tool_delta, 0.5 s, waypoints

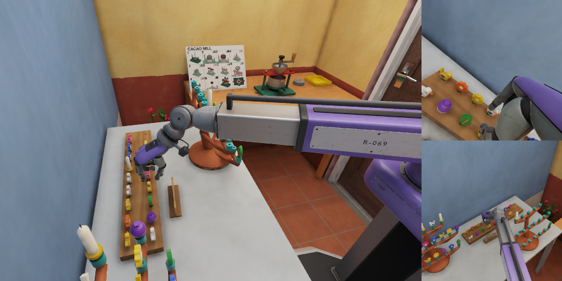R -172 524 498, -3 100 -1, -97 -3 -26, 11, tips 15 27 122, 15 68 123, 7 36 87, -9 31 78, -18 32 70. Base. Camera 1468, 2 60 80, 100 -4 0

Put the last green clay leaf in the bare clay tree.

R515512551500499500499t500501500i500500500m500500500r500500499l500500500 B500500500
